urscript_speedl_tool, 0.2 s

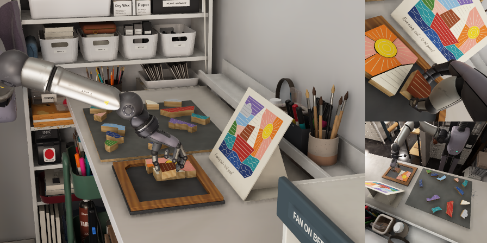R -38 614 1444, 0 100 0, 99 0 14, 38, tips 13 14 104, 20 65 105, 6 64 105, -9 36 46. Base. Camera 675, 0 32 95, 100 0 0

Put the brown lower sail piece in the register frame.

speedl(in_tool([0.000, 0.000, 0.000, 0.00, 0.00, 0.00]), a=5)
rq_move(182)
set_thumb([0.000, 0.000, 0.000])
set_index([0.000, 0.000, 0.000])
set_middle([0.000, 0.000, 0.000])
set_ring([0.000, 0.000, 0.000])
set_base([0.000, 0.000, 0.00])
